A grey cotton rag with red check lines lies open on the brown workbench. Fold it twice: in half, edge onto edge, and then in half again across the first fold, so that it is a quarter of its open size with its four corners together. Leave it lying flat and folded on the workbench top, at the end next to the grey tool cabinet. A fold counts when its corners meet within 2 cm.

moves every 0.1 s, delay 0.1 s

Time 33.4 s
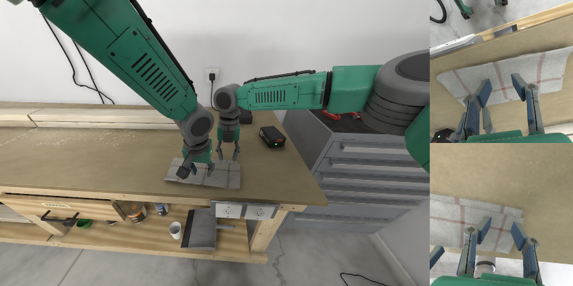C537 R518592347503600494600496491038e584518303 L490591329502598518401500513038e454472278

R536505490504498498500e531494493
R529505492503499498500e525498494
R518504495502499498500
R507501498
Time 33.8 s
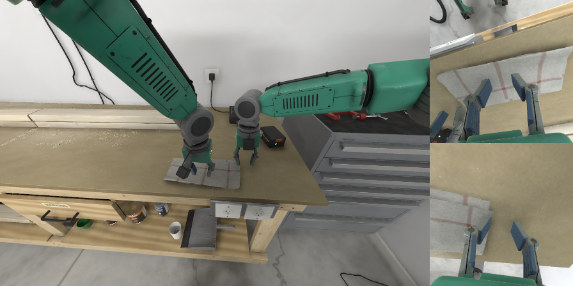C537 R531595344506600500600494494038e595515301 L490591329502598518401500513038e453472278

hold
R499498499
hold
R499500499
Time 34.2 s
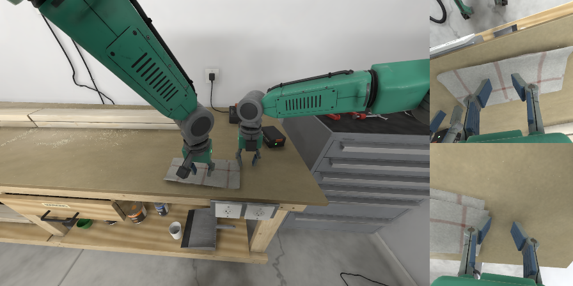C537 R531595344507600499600493494038e595515301 L490591329502598518401500513038e453472278

R499504499
R499507499
R500506499
R500504499
